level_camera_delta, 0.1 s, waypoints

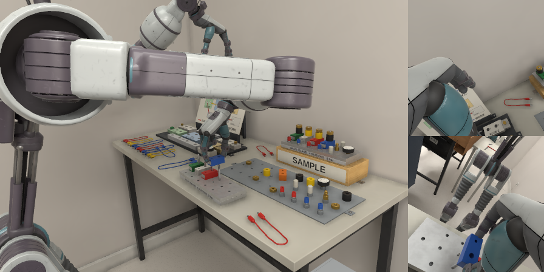R 14 391 1051, 0 100 0, -85 0 -52, 33, tips 21 21 153, 22 93 155, 9 56 78. L 50 46 1351, 0 100 0, -79 0 -62, 119, tips 22 14 152, 30 -130 154, 6 -130 154. Camera 1372, -2 29 96, 100 7 0

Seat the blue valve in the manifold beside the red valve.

R499504499496500499484t502523496i503478496m500499501 L500500499501500499500
